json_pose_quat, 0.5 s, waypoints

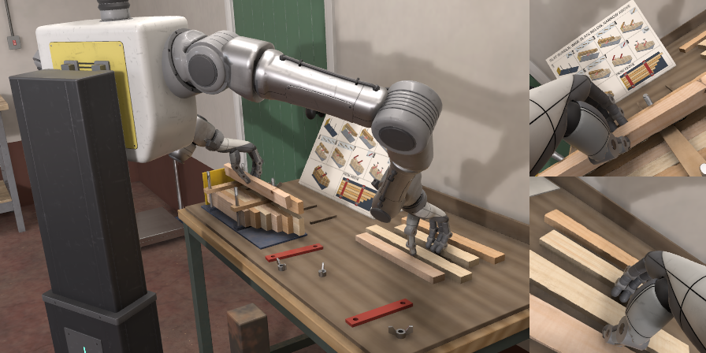R 470 -512 43, 0 11 -99, 88 -47 -5, 43, tips 14 19 134, 25 79 135, 7 79 135, -11 79 131. L 539 36 142, 15 -20 -97, -84 49 -24, 12, tips 16 -35 134, 25 -64 135, 6 -64 135, -12 -63 131. Base. Camera -905 -997 716, 79 54 -31, 54 -84 -8
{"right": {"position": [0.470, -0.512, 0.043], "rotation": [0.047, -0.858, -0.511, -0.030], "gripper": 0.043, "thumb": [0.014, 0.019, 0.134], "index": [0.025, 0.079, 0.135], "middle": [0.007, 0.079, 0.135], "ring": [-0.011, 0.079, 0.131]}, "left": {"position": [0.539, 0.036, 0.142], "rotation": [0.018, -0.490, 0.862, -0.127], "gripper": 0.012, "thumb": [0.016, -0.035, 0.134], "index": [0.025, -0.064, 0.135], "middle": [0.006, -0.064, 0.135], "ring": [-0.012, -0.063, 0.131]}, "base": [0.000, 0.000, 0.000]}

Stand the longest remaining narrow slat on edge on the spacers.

{"right": {"position": [0.470, -0.513, 0.029], "rotation": [0.026, -0.858, -0.512, -0.044], "gripper": 0.039, "thumb": [0.014, 0.023, 0.134], "middle": [0.006, 0.079, 0.135]}, "left": {"position": [0.543, 0.036, 0.138], "rotation": [0.052, -0.485, 0.854, -0.179], "gripper": 0.000, "thumb": [0.016, -0.065, 0.121], "index": [0.022, -0.046, 0.128], "middle": [0.006, -0.056, 0.131], "ring": [-0.011, -0.058, 0.129]}}
